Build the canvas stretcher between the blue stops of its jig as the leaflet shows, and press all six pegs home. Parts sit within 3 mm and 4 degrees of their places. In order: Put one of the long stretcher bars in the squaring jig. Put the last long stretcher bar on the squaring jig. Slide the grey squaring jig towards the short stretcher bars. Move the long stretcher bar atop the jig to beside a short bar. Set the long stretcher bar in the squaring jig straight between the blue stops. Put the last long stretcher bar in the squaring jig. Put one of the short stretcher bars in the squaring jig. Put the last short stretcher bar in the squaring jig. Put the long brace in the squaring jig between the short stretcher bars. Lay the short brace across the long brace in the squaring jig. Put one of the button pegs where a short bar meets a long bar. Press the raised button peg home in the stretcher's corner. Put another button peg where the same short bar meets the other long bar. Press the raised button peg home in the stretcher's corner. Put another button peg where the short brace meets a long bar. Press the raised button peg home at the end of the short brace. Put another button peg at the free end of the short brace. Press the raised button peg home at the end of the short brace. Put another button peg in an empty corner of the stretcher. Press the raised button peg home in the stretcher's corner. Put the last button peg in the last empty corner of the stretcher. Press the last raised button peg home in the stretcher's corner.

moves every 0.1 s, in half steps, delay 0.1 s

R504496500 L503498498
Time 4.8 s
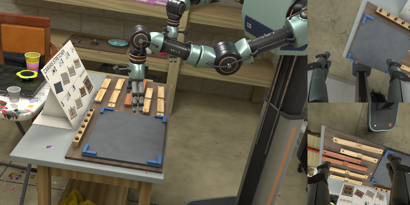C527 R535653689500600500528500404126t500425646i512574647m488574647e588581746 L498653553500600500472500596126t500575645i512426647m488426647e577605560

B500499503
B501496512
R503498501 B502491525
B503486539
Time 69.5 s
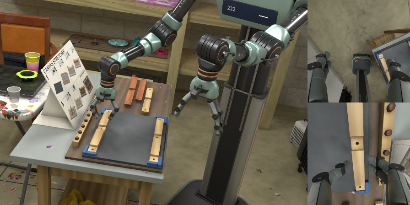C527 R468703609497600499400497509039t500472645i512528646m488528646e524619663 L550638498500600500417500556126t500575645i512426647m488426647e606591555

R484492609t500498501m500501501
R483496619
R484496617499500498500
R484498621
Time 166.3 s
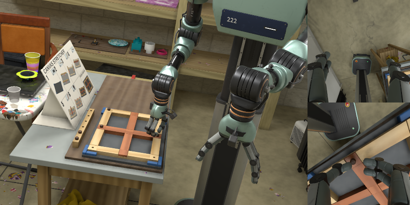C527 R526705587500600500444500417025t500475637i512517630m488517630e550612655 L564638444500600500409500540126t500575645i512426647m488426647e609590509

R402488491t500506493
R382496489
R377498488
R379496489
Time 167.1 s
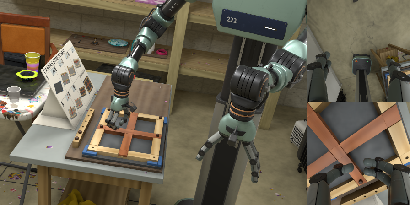C527 R479702582500600500444500417019t500481630i512517630m488517630e508607645 L565638444500600500409500541126t500575645i512426647m488426647e610590509

R378498490
R385500490
R409506491
R435514494
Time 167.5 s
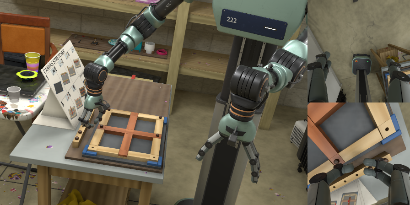C527 R454703580501600500443500417019t500481630i512517630m488517630e499607633 L564638444500600500409500541126t500575645i512426647m488426647e610590509

R466516498
R490512499
R503508501
R504504502
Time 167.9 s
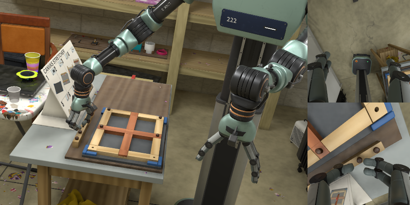C527 R447706579500600500444500417019t500481630i512517630m488517630e499609627 L564638444500600500409500541126t500575645i512426647m488426647e610590509

R503502501
R503500501
hold
hold
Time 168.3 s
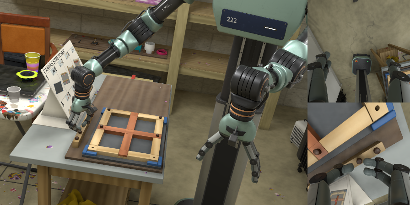C527 R448707579500600500444500417019t500481630i512517630m488517630e499609626 L564638444500600500409500541126t500575645i512426647m488426647e610590509

R504510502
R504522502500498500500
R504526500
R502520499t500503499i500496500m500496500
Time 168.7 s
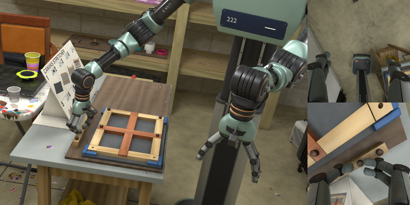C527 R448711579500600500444500417019t500481630i512517630m488517630e500611623 L565638444500600500409500541126t500575645i512426647m488426647e610590509

R503514501t500504499
Rt500504500i500496501m500496501
Rt500503500i500496500m500496500
Rt500503500i500496500m500495500
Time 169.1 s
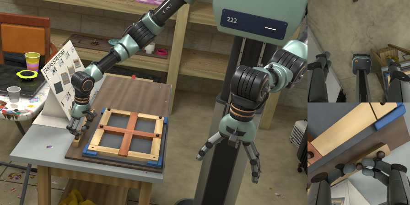C527 R448713579500600500444500417010t500485629i512513630m488513630e500612622 L565638444500600500409500541126t500575645i512426647m488426647e610590509

Rt500503500i500495500m500495500
Rt500503500m500495500
Rt500499500i500501500m500500501
Rt500501499i500500499m500499499
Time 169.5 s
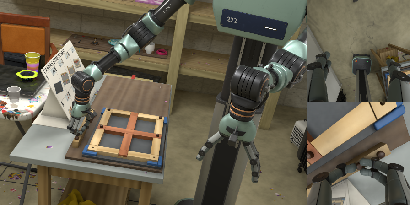C527 R448713579500600500444500417005t500487629i512510630m488509631e500612622 L565638444500600500409500541126t500575645i512426647m488426647e610590509

Rt500503498i500498498m500498498
Rt500504497i500497498m500497498
R504492502t500504498i500497499
R504482502i500496499m500496499
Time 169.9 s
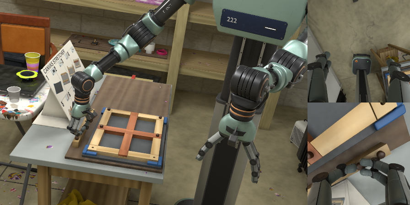C527 R448712579500600500444500417005t500488628i512510630m488510630e500612622 L564638444500600500409500541126t500575645i512426647m488426647e610590509

R504472502t500503499i500497499m500497499
R504464500t500502500
R512456490
R521450473
